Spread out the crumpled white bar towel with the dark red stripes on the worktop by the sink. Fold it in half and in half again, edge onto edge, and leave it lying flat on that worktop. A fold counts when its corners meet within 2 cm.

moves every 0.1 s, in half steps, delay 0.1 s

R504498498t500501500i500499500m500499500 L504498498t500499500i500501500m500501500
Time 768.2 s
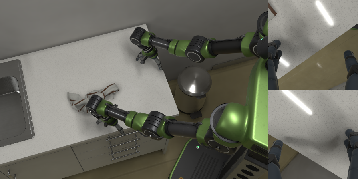C564 R523978526500600500412500548126t500425646i512574647m488574647e580891495 L471978429500600500588500452126t500575645i512426647m488426647e527891398

R496494499498502506500t500509500i500491500m500491500 L493490507501494506500t500491500i500509500m500509500
R483486501496504514500t500512500i500488500m500488500 L480480520502484511500t500488500i500512500m500512500
R465476503491508525500t500511500i500489500m500489500 L459464540506470521500t500489500i500511500m500511500
R450470503488512536500t500510499i500490499m500490499 L441450557507456529500t500489500i500511500m500511500
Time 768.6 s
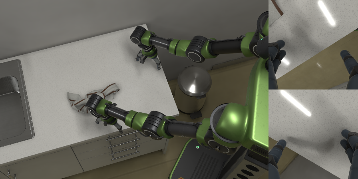C564 R521976526496600499413497549112t500435646i512564647m488564647e580892495 L469976431496600500590504457113t500566646i512436647m488436647e527891398

R442466500486516543500t500511500i500489500m500489500 L433440566508444532500t500489500i500511500m500511500
R443466496482516548500t500511500i500489500m500489500 L433436566508438532500t500489500i500511500m500511500
R446466488481514550500t500512500i500488500m500488500 L439438563509436530500t500489500i500511500m500511500
R452468482481514550500t500511500i500489500m500489500 L448440557510434525500t500489500i500511500m500511500
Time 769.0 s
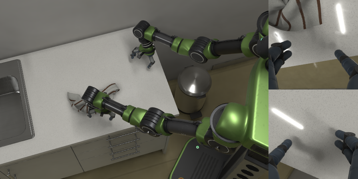C564 R510971525467594490421479558084t500449646i512550647m488550647e586896496 L455965443476597499597524493085t500552646i512449647m488449647e525887402

R457468474481514550500t500511500i500489500m500489500 L459446552511432524500t500489500i500511500m500511500
R464470467480516549500t500511500i500488500m500488500 L465450546511432519500t500489500i500511500m500511500
R473472461480516549500t500512500i500488500m500488500 L474458543511432517500t500496500i500503500m500503500
R479474455481516547500t500512500i500488500m500488500 L479462539512430515500t500484497i500512498m500512498
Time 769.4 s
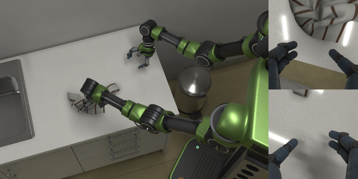C564 R502965520441579484435466568058t500462646i512537647m488537647e595903493 L448957451466594493588535533062t500540646i512461647m488461647e525885404

R488476449479518546500t500505499i500496499m500496499 L487470537511430512500t500496499i500503499m500503499
R498476446477518545500t500516496i500488497m500488497 L494476534512430510500t500485497i500512498m500512498
R508476441475520546500t500504499i500497499m500497499 L501482532514430507500t500505501i500498501m500498501
R518476437476522544500t500513497i500490498m500490498 L506488530516430505500
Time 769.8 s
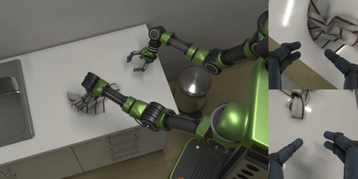C564 R500961511421559483453460579034t500475644i512526645m488526645e607910486 L445953458465592484564536568043t500529644i512469646m488469646e526885407

R530478436472524542500t500496502i500502502m500502502 L512496529517430504500
R541478434472526539500 L516502530517432504500
R553478434470528535500t500493502 L520508528519432503500
R562480435469530532500i500502500m500502500 L523514530521432502500
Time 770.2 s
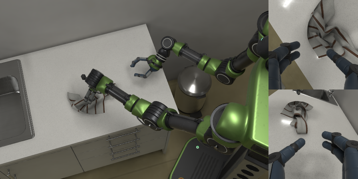C564 R504957502409539487472465589037t500473645i512527647m488527647e619915477 L447953462470593480535531589056t500537645i512465647m488465647e528887408

R574482439468532530500 L526520529523432501500
R584484443468534527500 L530528532523432501500
R593486446467536521500 L531534533527434503500
R602488450465538517500 L533538534529434503500
